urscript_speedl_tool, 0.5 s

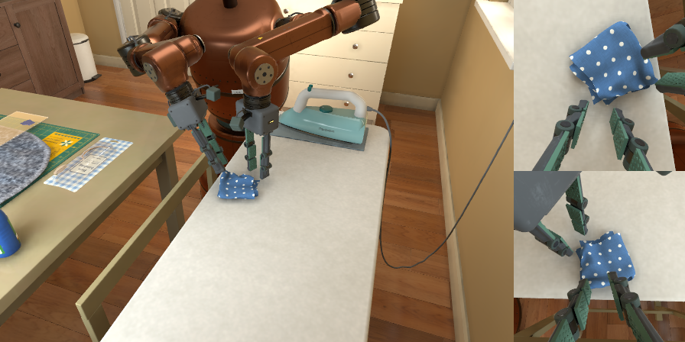R -97 532 779, 42 90 -12, -7 -10 -99, 30. L 3 562 798, 2 100 1, -66 0 76, 37. Camera 1302, 0 59 81, 100 0 0

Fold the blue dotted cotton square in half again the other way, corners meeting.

speedl(in_tool([0.000, 0.000, 0.000, 0.00, 0.00, 0.00]), a=5) # right
rq_move(200) # right
speedl(in_tool([0.001, 0.001, 0.022, 0.00, 0.00, 0.01]), a=5) # left
rq_move(234) # left
